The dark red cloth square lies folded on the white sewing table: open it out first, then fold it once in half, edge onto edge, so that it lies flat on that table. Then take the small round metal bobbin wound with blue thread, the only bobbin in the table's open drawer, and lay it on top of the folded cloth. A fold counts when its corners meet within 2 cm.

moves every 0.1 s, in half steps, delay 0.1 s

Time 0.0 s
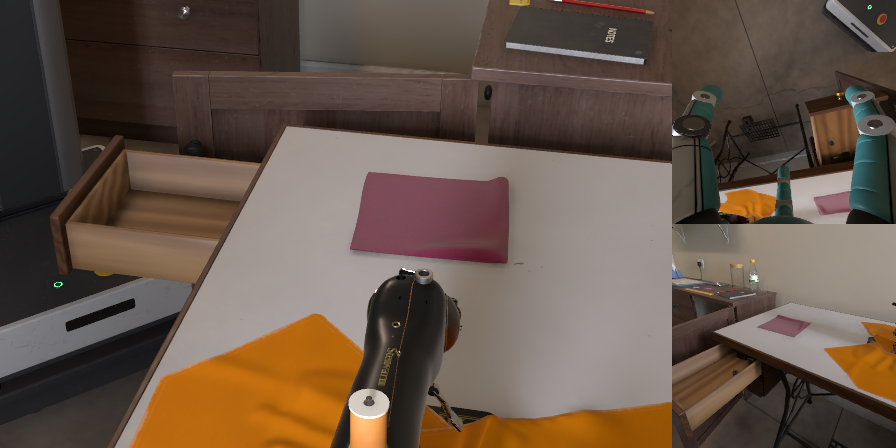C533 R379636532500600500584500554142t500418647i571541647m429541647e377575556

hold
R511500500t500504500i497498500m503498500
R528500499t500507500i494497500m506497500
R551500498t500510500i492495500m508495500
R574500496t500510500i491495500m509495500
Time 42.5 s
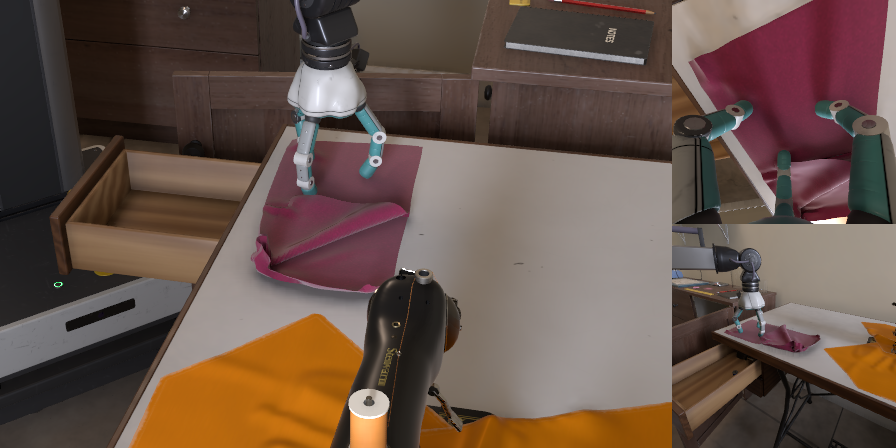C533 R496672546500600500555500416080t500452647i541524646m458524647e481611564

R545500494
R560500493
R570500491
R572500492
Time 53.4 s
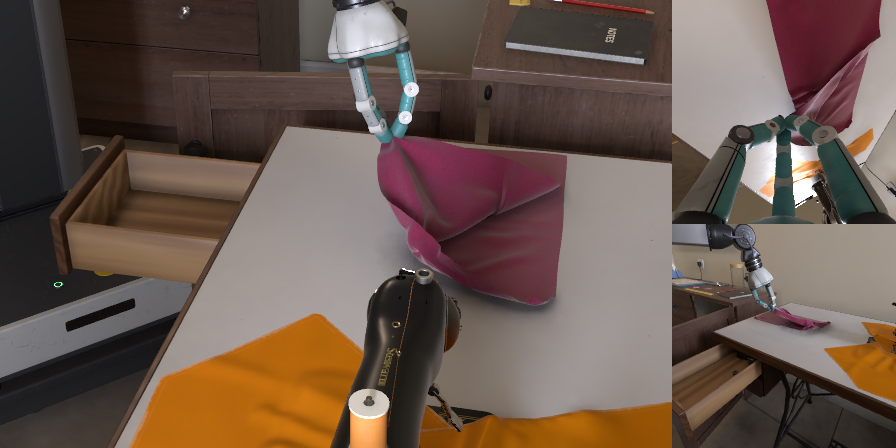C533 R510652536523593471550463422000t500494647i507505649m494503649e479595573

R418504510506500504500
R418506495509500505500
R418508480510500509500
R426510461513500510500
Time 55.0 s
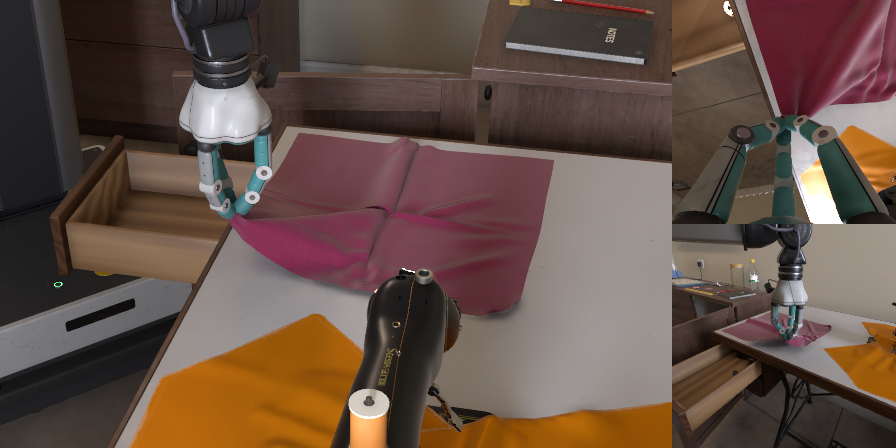C533 R470656501500600500555500416000t500494647i507504649m494503649e458595523

hold
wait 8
R500502500
R500512500e501512497
R500528500e501528497
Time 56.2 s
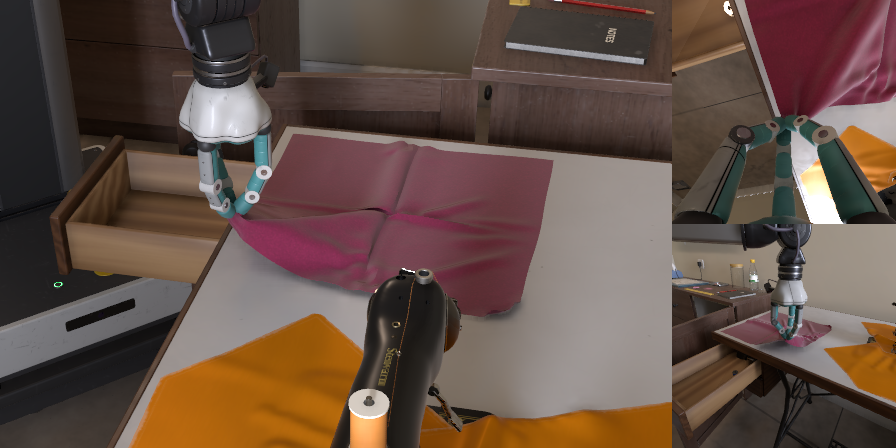C533 R470657501500600500555500416000t500494647i507504649m494503649e458595523

R500544500e501540497
R500550500e501544497
R500550500e501544497
R500542500e501542497
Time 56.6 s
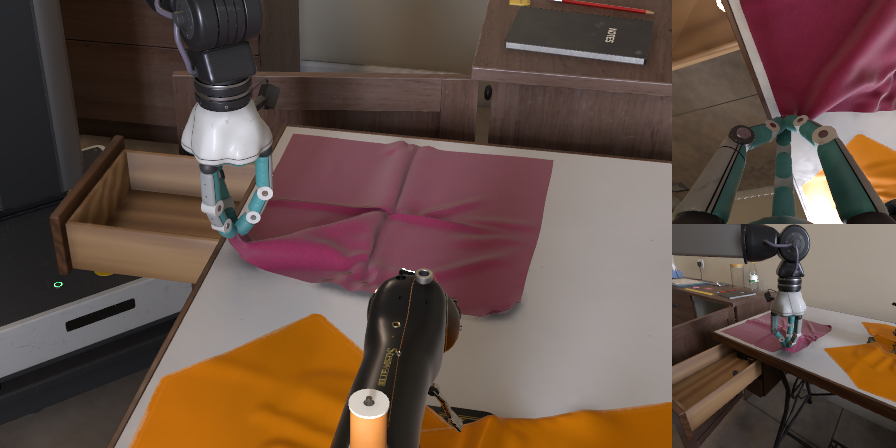C533 R470666501500600500555500416000t500494647i507504649m494503649e458605523

R500524500e501526497
hold
R500498500
hold
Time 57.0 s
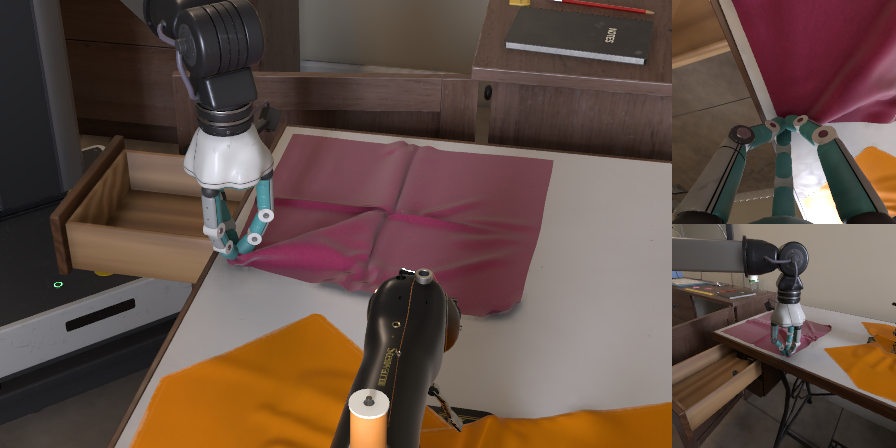C533 R470670501500600500555500416000t500494647i507504649m494503649e458608523

hold
R492500490
R485500480
R483500475
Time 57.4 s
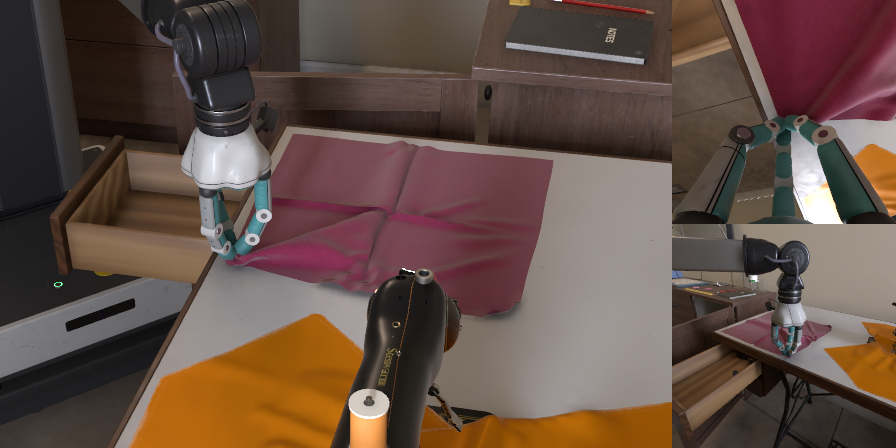C533 R468670499500600500555500416000t500494647i507504649m494503649e457608521

R485500480
R490500487
hold
hold
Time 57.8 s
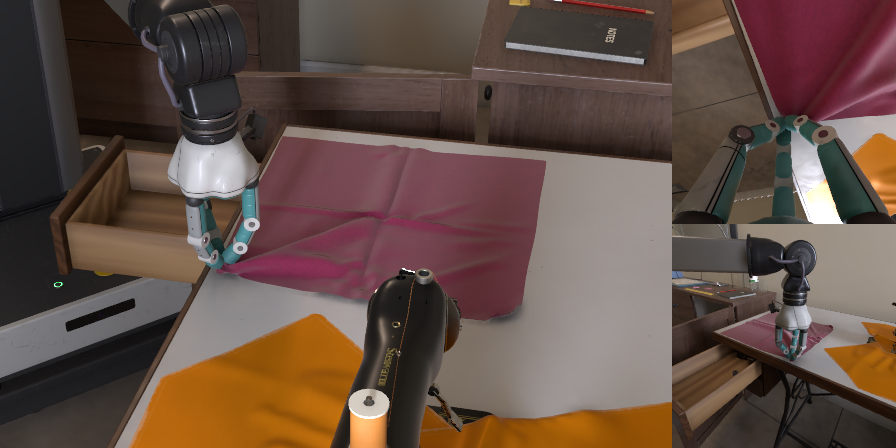C533 R466670496500600500555500416000t500494647i507504649m494503649e455608518

hold
Rt500506497m510494494
Rt500499498i496497495m504498496
Rt500488500i507504498m492505498
Rt500486499i514508498m486509498
Rt500484500i515509499m484510499
Ri510506500m490506500
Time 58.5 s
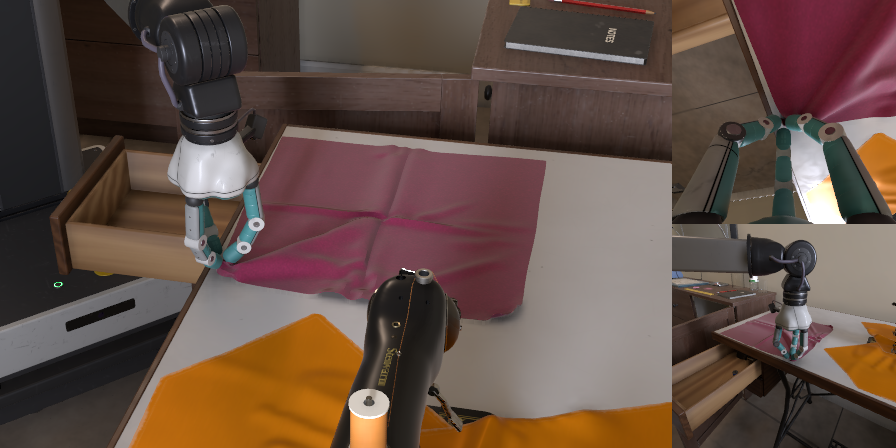C533 R466670496500600500555500416013t500485647i512507647m488506646e455608518

Ri504503500
hold
hold
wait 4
R500488500e501490497
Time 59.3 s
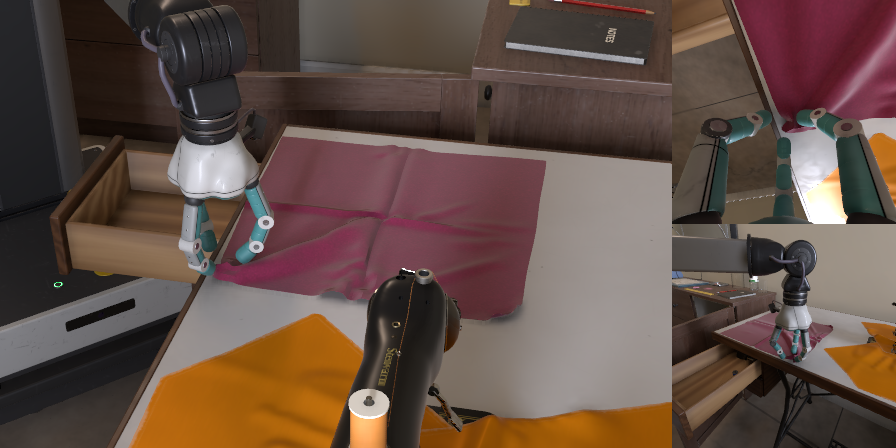C533 R466670496500600500555500416034t500475646i522513646m478512646e455608518

R500472500e501472497
R500456500e499460498
R500450500e499456498
R500454500e499456498
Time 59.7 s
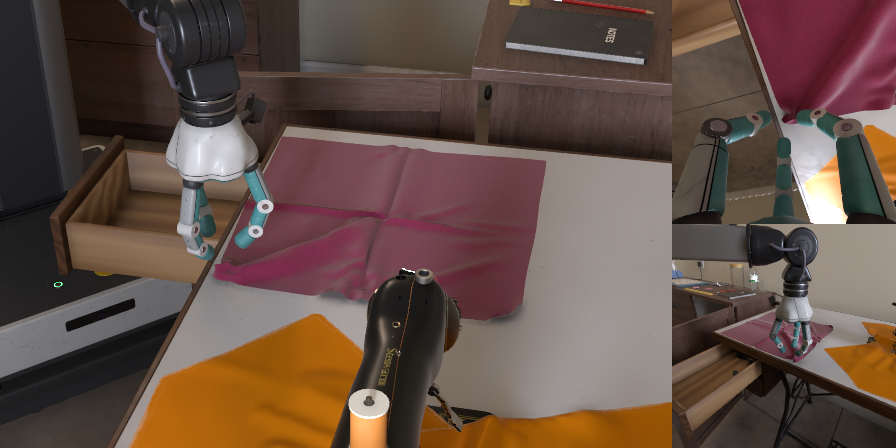C533 R466662496500600500555500416034t500475646i522513646m478512646e455601518

R500464500e500464500
R500482500e500482500
hold
hold
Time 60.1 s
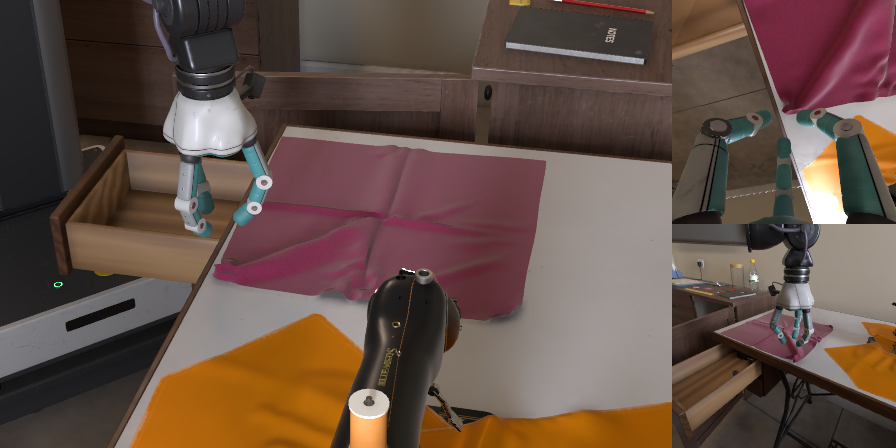C533 R466657496500600500555500416034t500475646i522513646m478512646e455596518

hold
hold
R503500512500492500500t500502500i498499500m502499500
R505500528500482500500t500504500i496498500m504498500
R509500544500472500500t500504500
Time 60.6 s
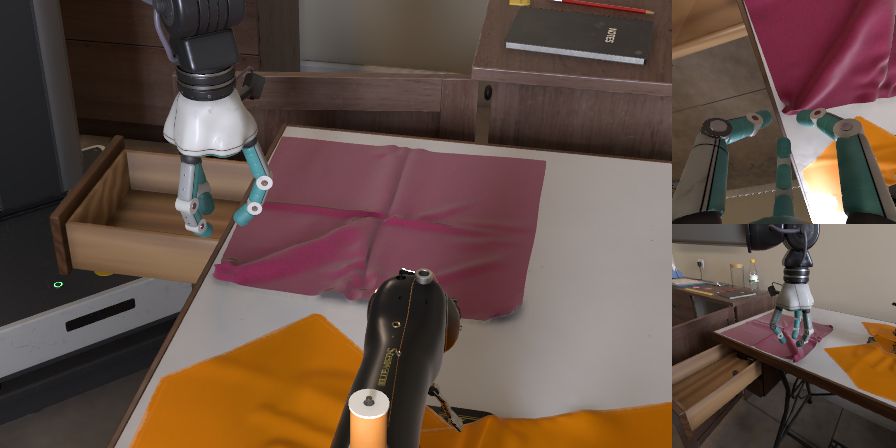C533 R467658498500600500558500419032t500476646i521512646m479512646e456596521

R512500556500464500500t500499500i500499500m501500500
R514500566500458500500t500503499i495497498m504498498
R514500570500454500500t500501500i499499500m501500500
R514500570500454500500t500501500i498499500m501499500
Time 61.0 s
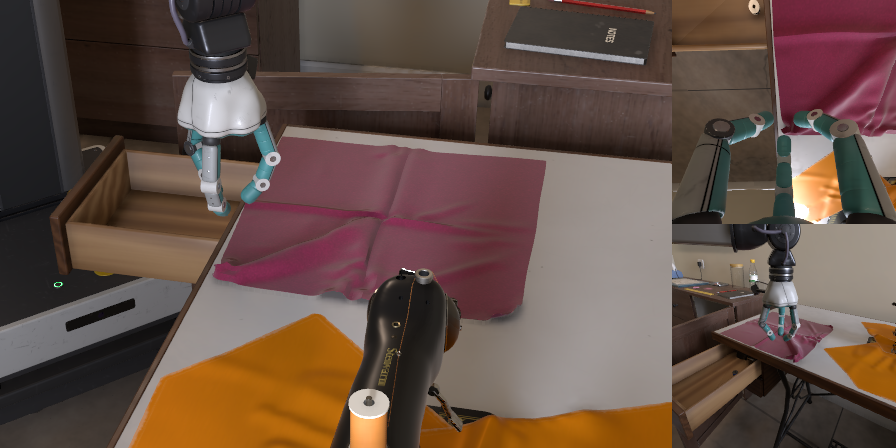C533 R469657508500600500576500434026t500478646i518510646m482510646e457596530

R515500569501454502500t500503499i495497498m505497498
R513500564501458502500t500504499m505497498
R511500558500462500500t500498501i501501501m498501501
R509500544502470499500t500501500i499500500m500500501
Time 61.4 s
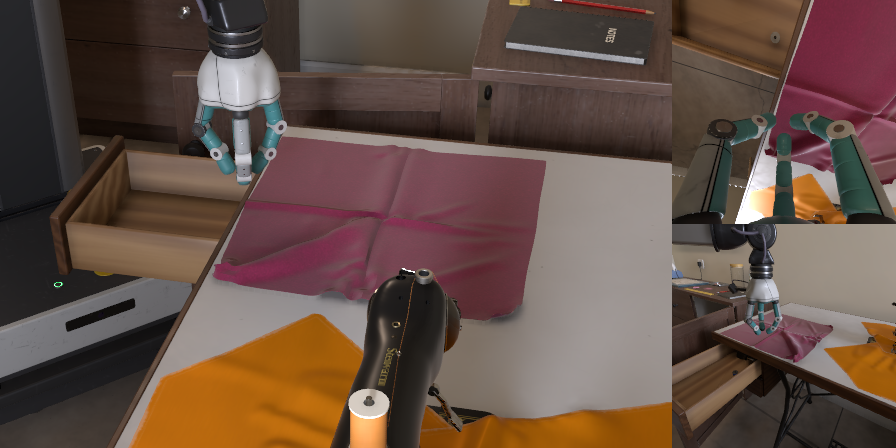C533 R472657523500600500593500463017t500482645i513508644m486508644e459596544

R506500530502480499500t500499501i504502502m497502502
R503500514500490500500
hold
hold
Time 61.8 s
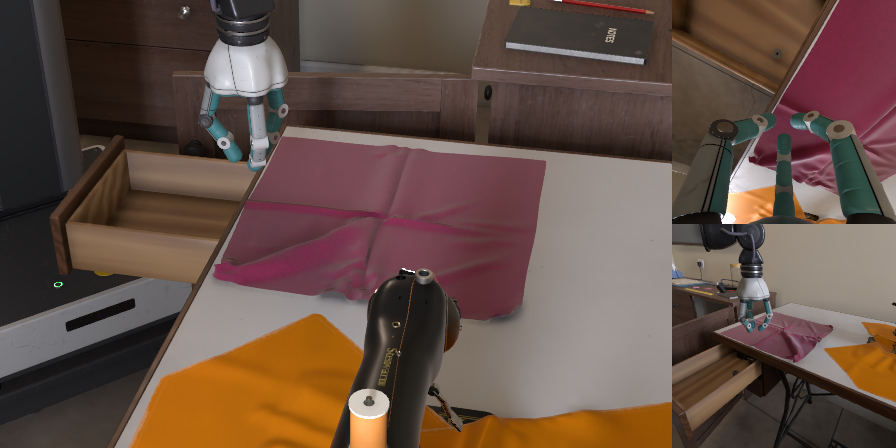C533 R473657530500600500598500479021t500481646i516509646m484509646e460596551

hold
R500500500
R500510500e500510500
R500526500e500526500
R500542500e500538500
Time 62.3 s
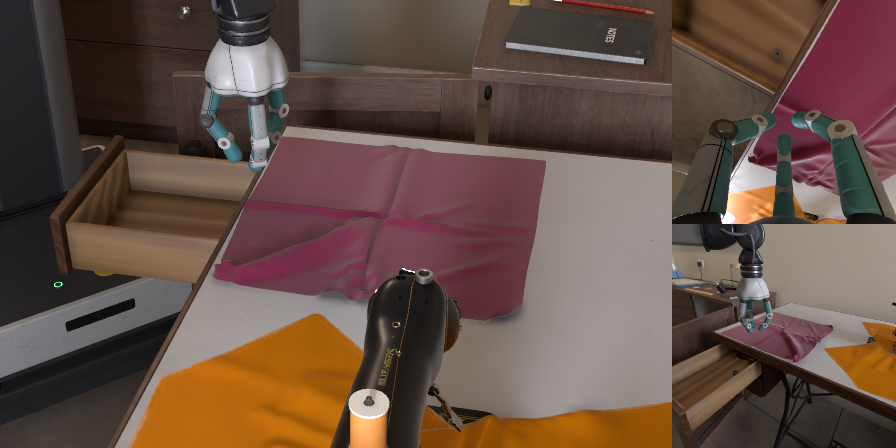C533 R473658530500600500598500479023t500481646i517509646m484510646e460597551

R500550500e500544500
R500548500e500546500
R500538500e500538500
R500520500e500520500
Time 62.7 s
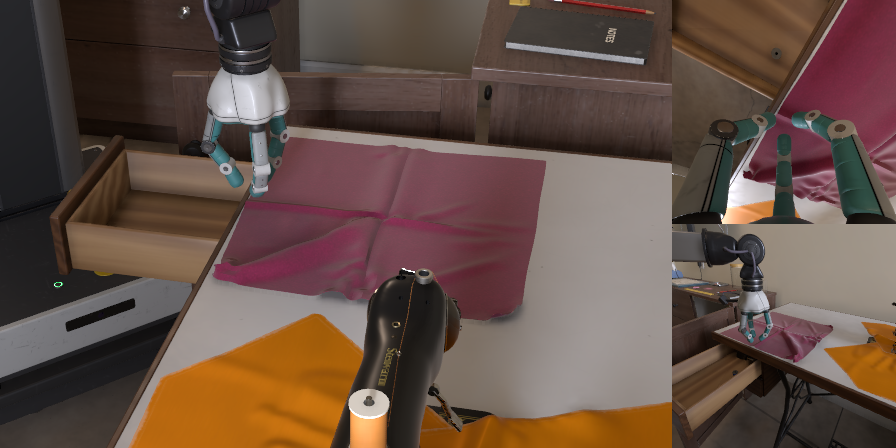C533 R473669530500600500598500479023t500481646i517509646m484510646e460608551

hold
hold
R500498500
hold
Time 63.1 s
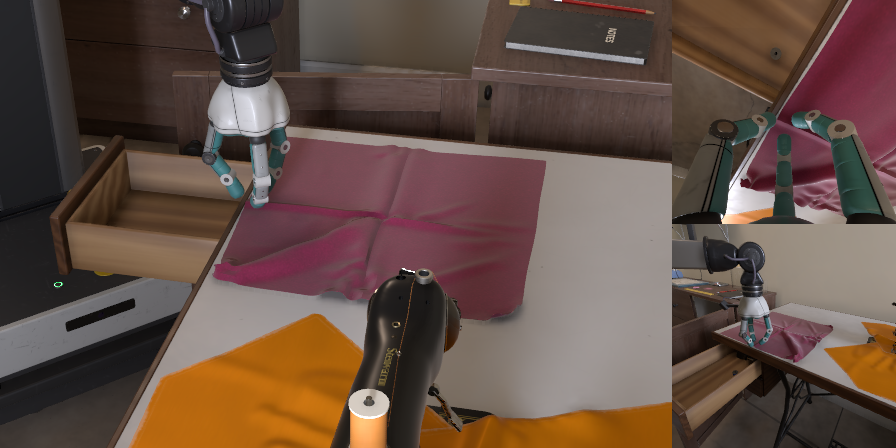C533 R473670530500600500598500479023t500481646i517509646m484510646e460608551

hold
R500500500
R500502500
R500504500
R500506500
R500506500
R500508500
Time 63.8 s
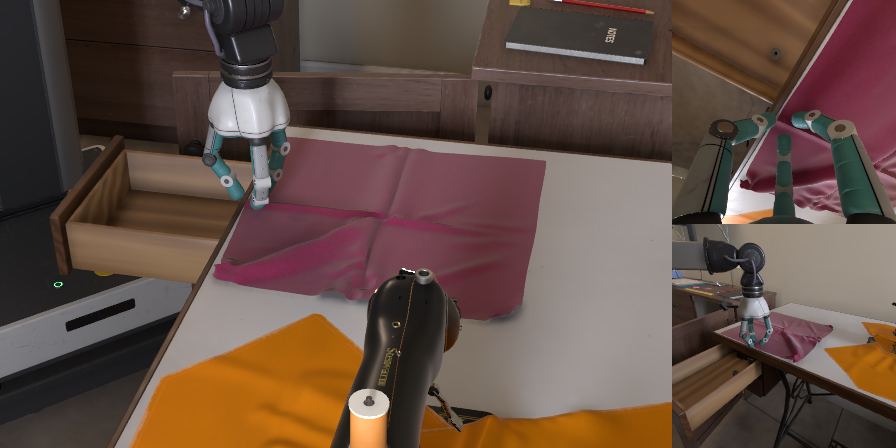C533 R473671530500600500598500479023t500481646i517509646m484510646e460610551

R500508500
R500508500
R500508500
R500500500e500498500
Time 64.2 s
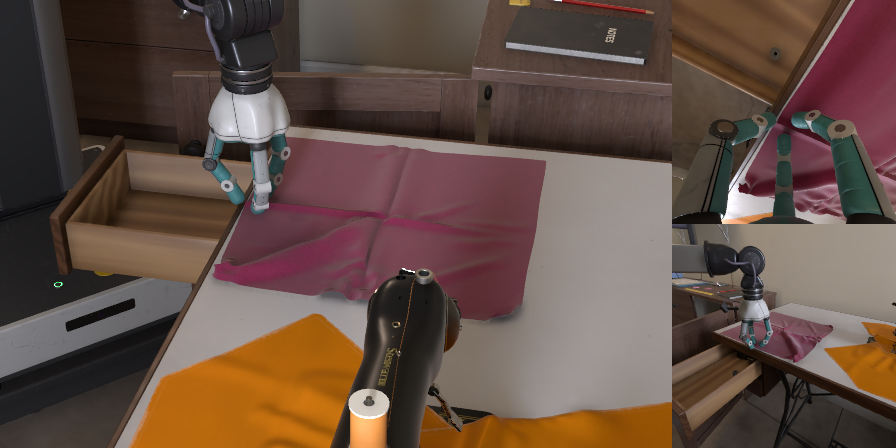C533 R474672530500600500598500479022t500481646i516509646m484510646e460611551

hold
Ri502501502m498501502
hold
Ri501501501
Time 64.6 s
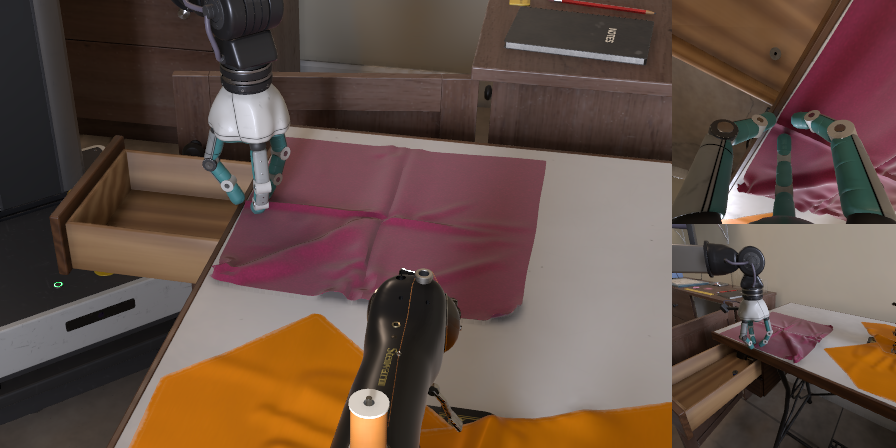C533 R473672530500600500598500479022t500481647i516509646m484510646e460611551

Rt500502500i499500501m501499501
Rt500505500i496498500m504498500
Rm504497500
Rt500505500i496498500m504497500
Rt500505500i497498500m504498500
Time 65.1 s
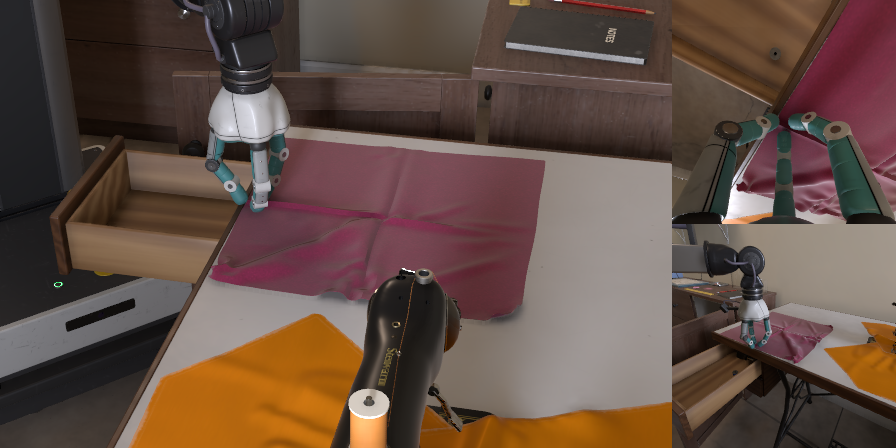C533 R474672530500600500598500479012t500486647i512507646m488507646e460611551

Rt500505500i497498500m504498500
Rt500505500i497498500m504498500
Rt500505500i497498501
Rt500499500i497498501m503498501
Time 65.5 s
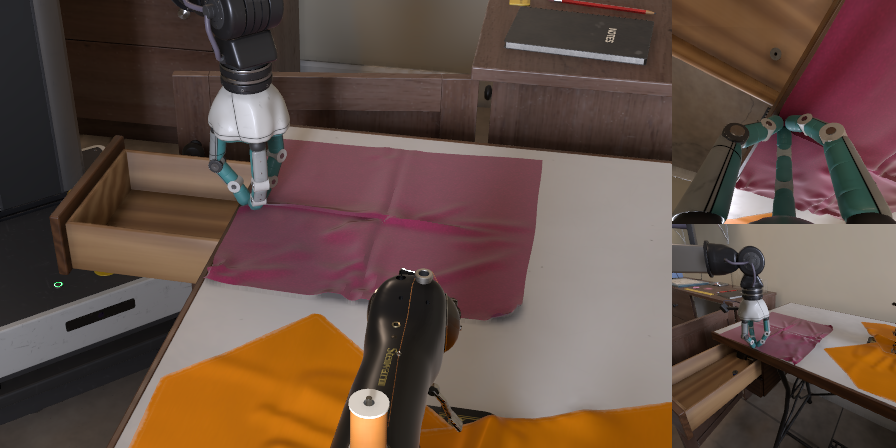C533 R473672530500600500598500479003t500491647i509505646m492505646e460611551

Ri496498500m504497500
Rt500499499i495498500m505497500
Rt500502499i498500499m502500499
Rt500506497i494498496m506498496
Rt500507497i493497495m508497495
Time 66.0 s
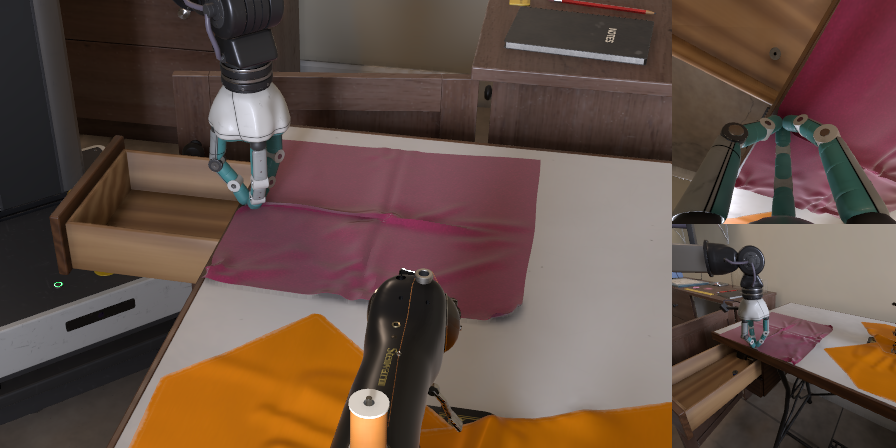C533 R474672530500600500598500479000t500490647i507503647m493502647e460611551

R499498498i493497496
R500486500m507497497e500486500
R500474500e500474500
R500472500t500503499e500474500
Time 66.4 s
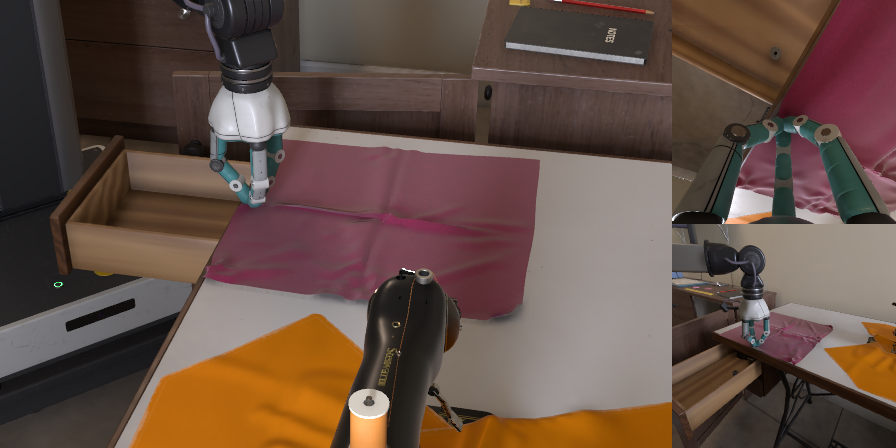C533 R474671530500600500598500479000t500493645i506502645m495502646e460610551

R500486500i494498497
hold
hold
Rt500503498i495498497m505497496
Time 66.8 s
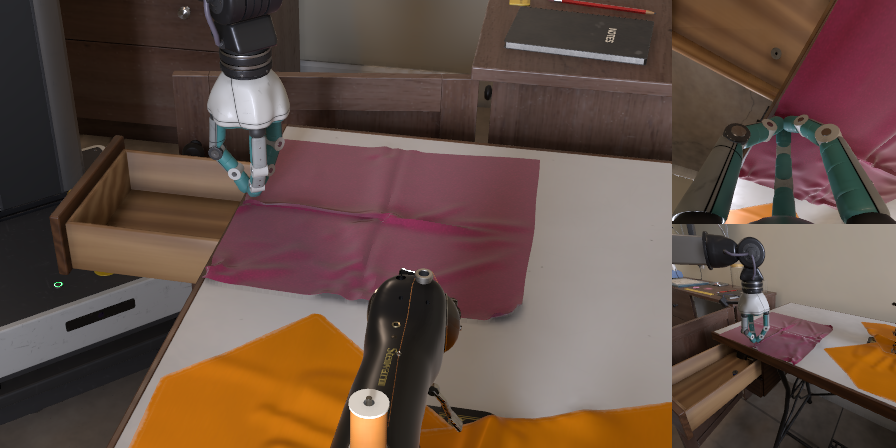C533 R473668530500600500598500479000t500492646i507503646m494503647e460606551

Rt500495499i502502499m497502498
Rt500486500i511508500m488507499
Rt500484501i515509501m485509501
Rt500488501
Ri507504501
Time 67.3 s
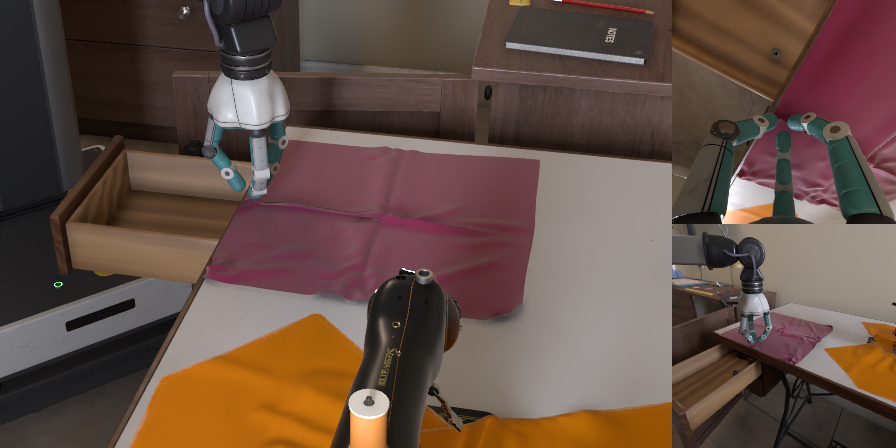C533 R474668530500600500598500479020t500480646i515509646m485508646e460606551

Rm497502500
Ri501501500
hold
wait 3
R491500499
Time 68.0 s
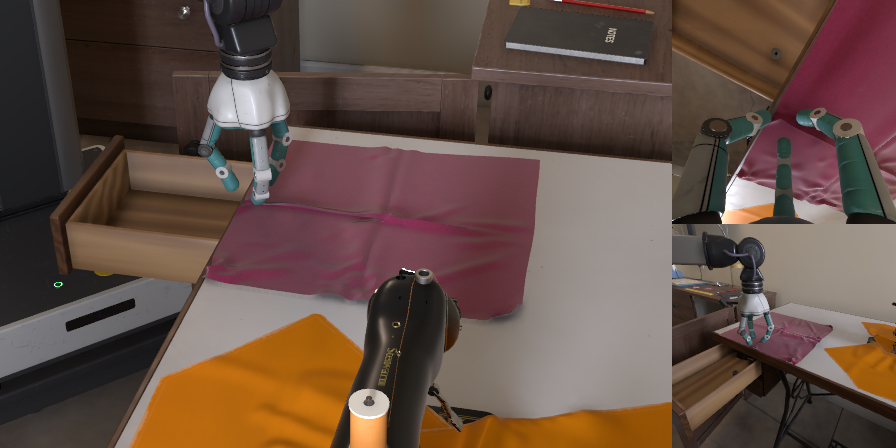C533 R474668530500600500598500479035t500474647i522513647m478512647e460606551

R483500501
R486498502
hold
hold
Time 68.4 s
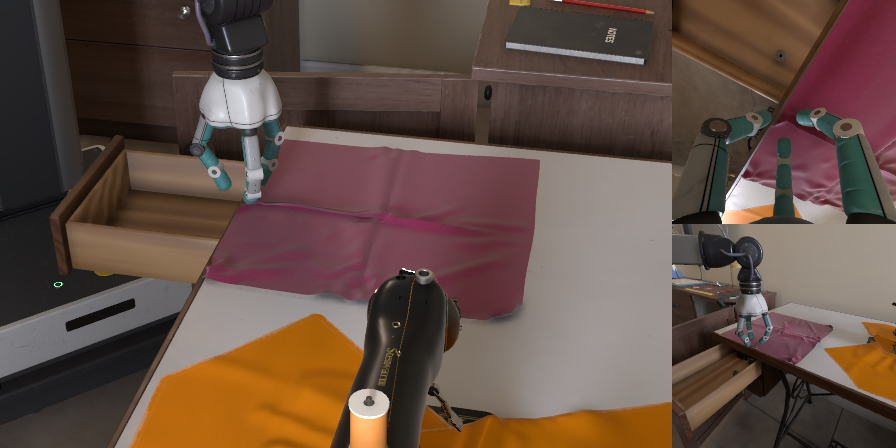C533 R471668530500600500598500479035t500474647i522513647m478513647e458606551

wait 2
R500502500
R500504500
R500506500
R500506500
R500506500
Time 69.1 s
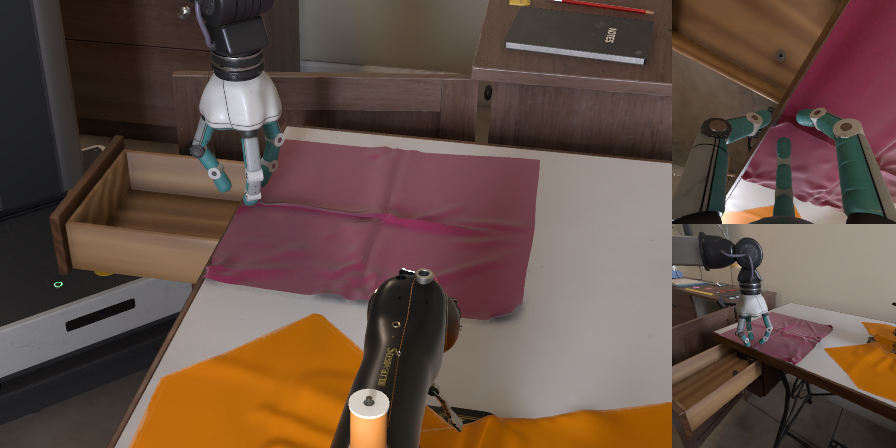C533 R471668530500600500598500479035t500474647i522513647m478513647e458607551

R500508500
R500508500
R500510500
R500510500
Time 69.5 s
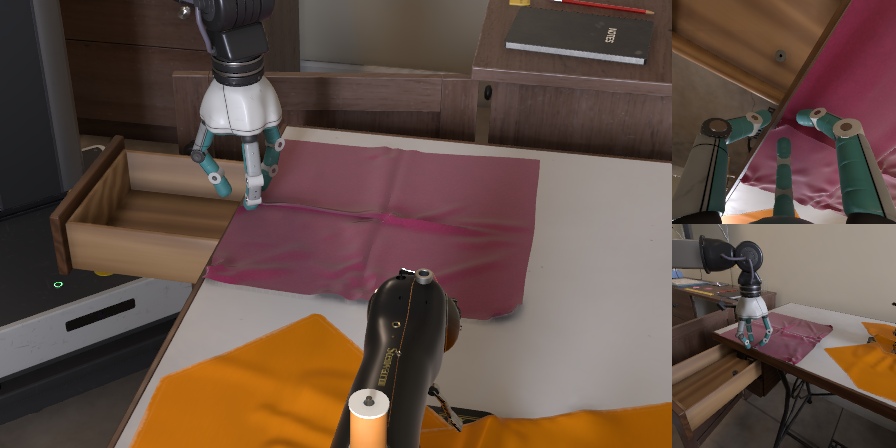C533 R471670530500600500598500479035t500474647i522513647m478513647e458609551

R500510500
R500508500
R500508500
R500508500
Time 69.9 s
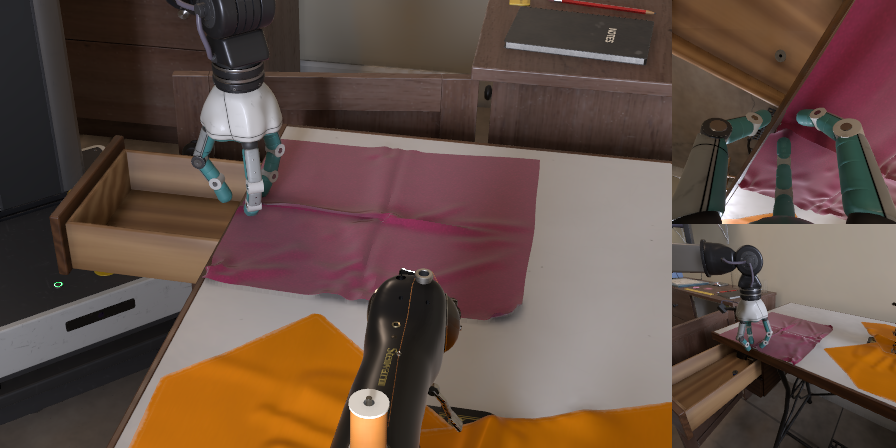C533 R471672530500600500598500479034t500474647i522513646m478512646e458611551

R499498498e500498500
hold
R499498498m499501501
hold
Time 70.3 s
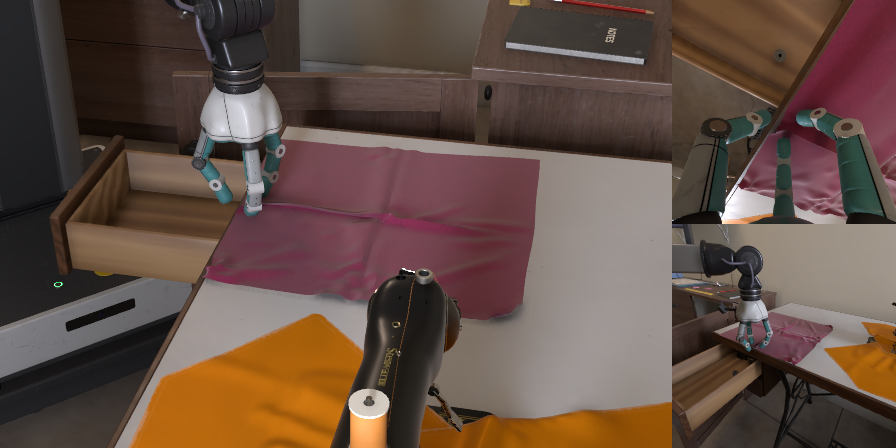C533 R471672530500600500598500479035t500474647i522513647m478513647e458611551

hold
R503500501t500503500i497498500m503498500
R504500500t500505500i496497500m504498500
R506500500t500505500i496498500m505498500
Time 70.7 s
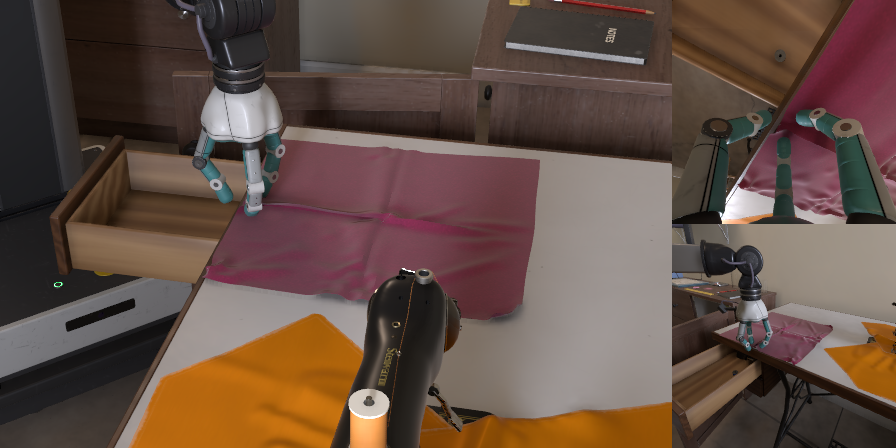C533 R472672530500600500598500479030t500477647i520511647m480511647e458611551

R506500498t500505500i495498500m505498500
R506500498t500505500i496498500m505497500
R504500500t500505500i496497500m504497500
R504500500t500505500i496497500m505497500
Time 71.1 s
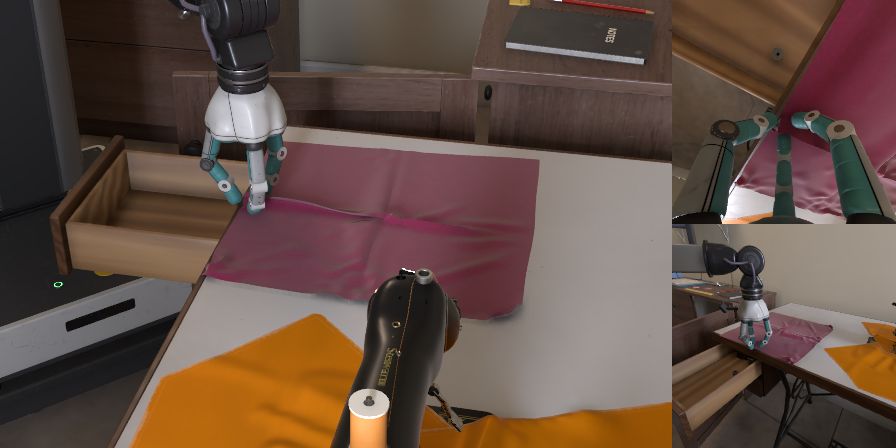C533 R473672530500600500598500479018t500484647i515509647m485508647e459611551

Rt500505500i496497500m505497500
Rt500505500i495498500m505497500
Rt500505500i495498500m505497500
Rt500505500i495497500m505497500
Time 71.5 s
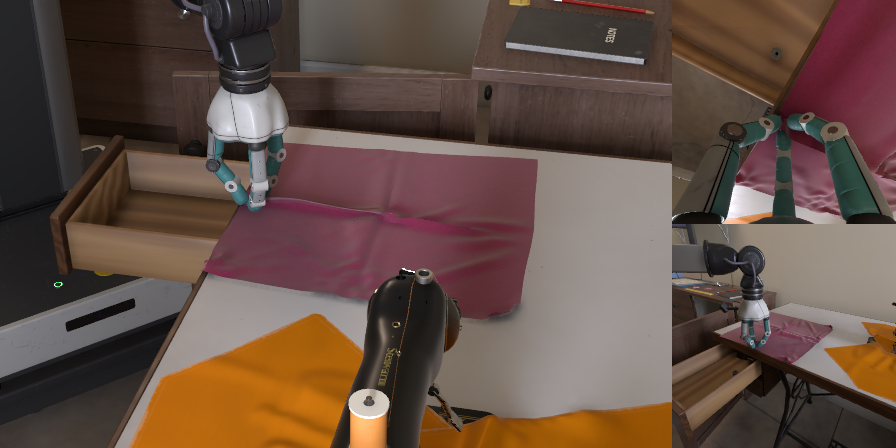C533 R473672530500600500598500479007t500489647i511506647m491505647e460611551

Rt500506500i495497500m505497500
Rt500506500i495497500m505497500
R500496500t500503499i494496499m501499499
R500486500t500507496i493496496m507496496e500484500
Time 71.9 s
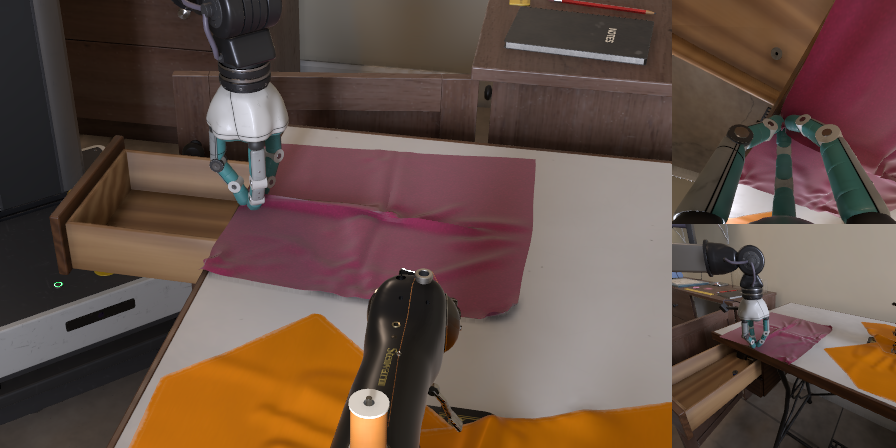C533 R473672530500600500598500479003t500491649i508505649m492505649e460610551

R500474500t500511494i488493493m512493493e500474500
R500472500m513493493e500474500
Rt500511495e500486500
R500496500
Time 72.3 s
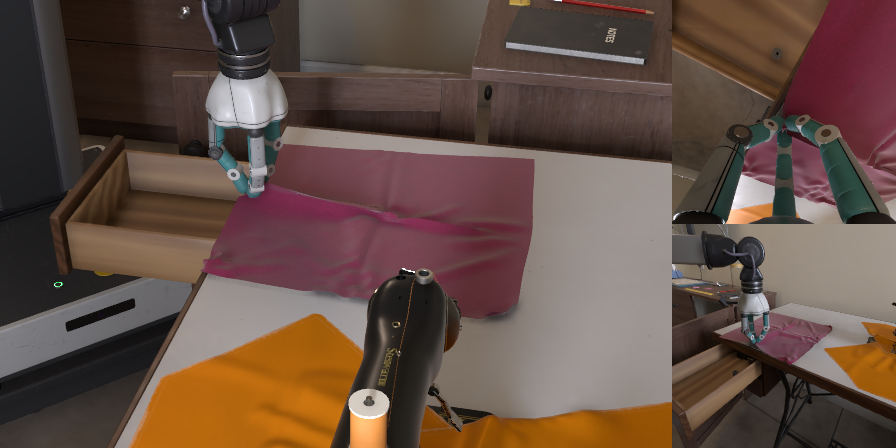C533 R473667530500600500598500479001t500492648i508505648m493505648e460606551

R500500500
Ri488492493m512492493
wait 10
R502500499499500492500
R506500500496500484500
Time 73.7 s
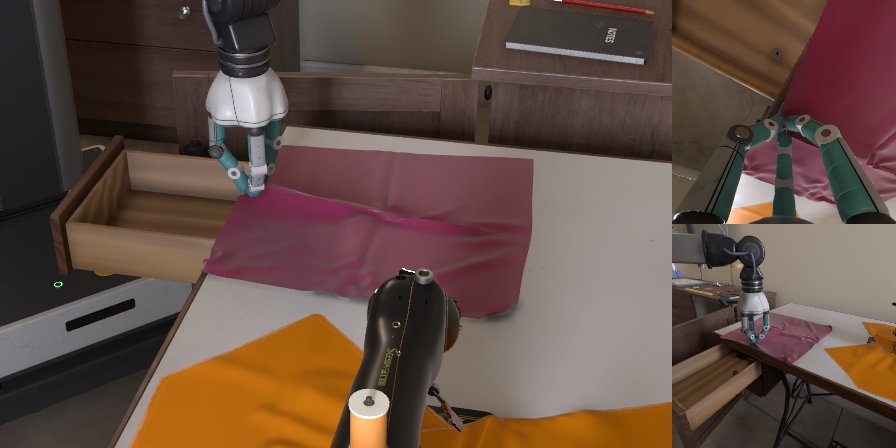C533 R473667530501600500598499479001t500492648i508505648m493505648e460606551

R510496498495500476500
R514492497493500468500
R515486494492500464500
R519480494492500464500
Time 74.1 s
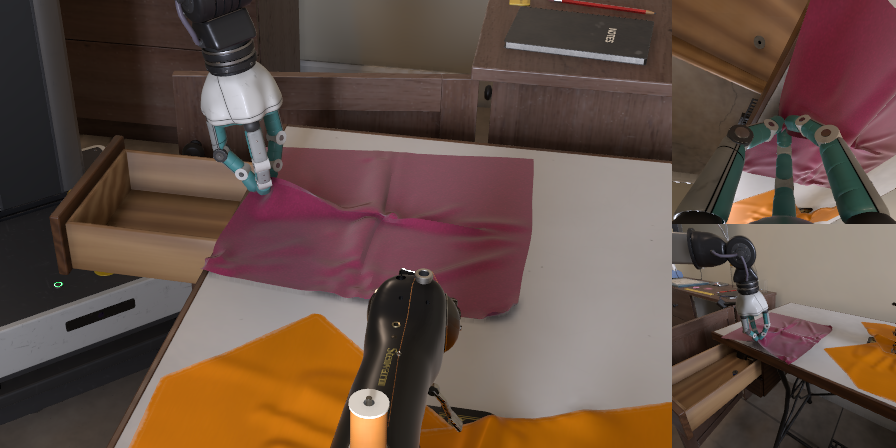C533 R476666529520598496596479480001t500492648i508505648m493504648e453606552

R524474495493500462500
R524470495493500462500
R526466494491500463500
R529462492491500463500
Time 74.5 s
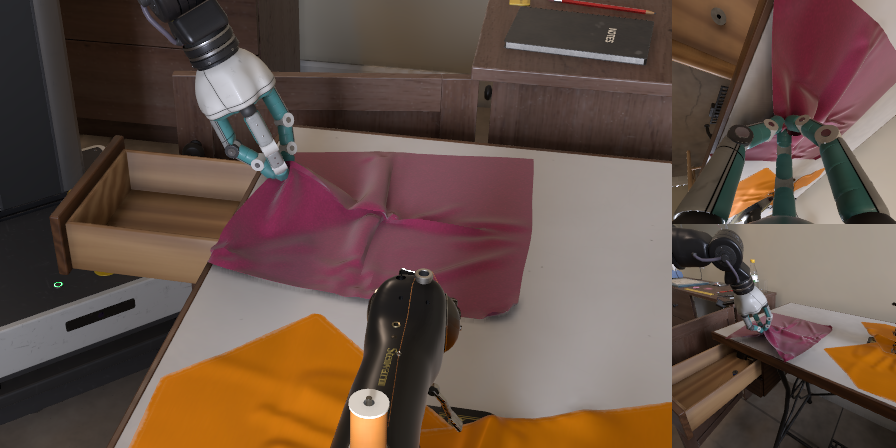C533 R483659528549587490585450482001t500492648i508505648m493504648e441606556

R531456492491500463500
R533452491492500464500
R537446491494500464500
R543444489493500462500
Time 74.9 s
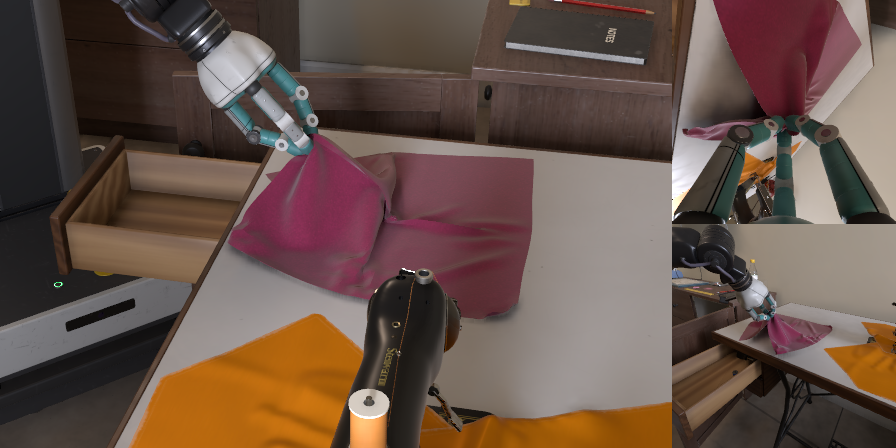C533 R491649525570570485568428485001t500492648i508505648m493504648e437606556

R549444488492500464500
R557444487493500466500
R567450485494500474500
R576464484495500483500
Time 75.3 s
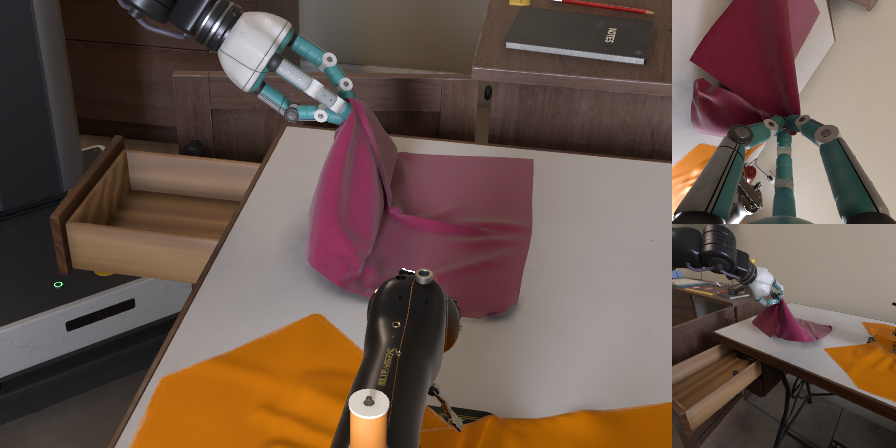C533 R504637522584551482550414490001t500492648i508505648m493504648e441606555

R581488486498500494500
R583510486500502504500
R581528486500504515500
R573542489499504524500
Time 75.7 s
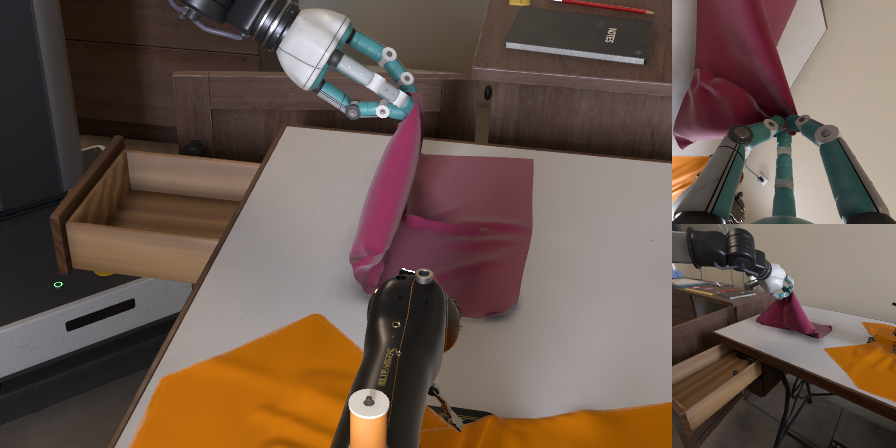C533 R522638519582553480552415490001t500492648i508505648m493504648e458605552

R567550490498504531500
R563554491497504534500
R558552494497506536500
R550550495498506538500
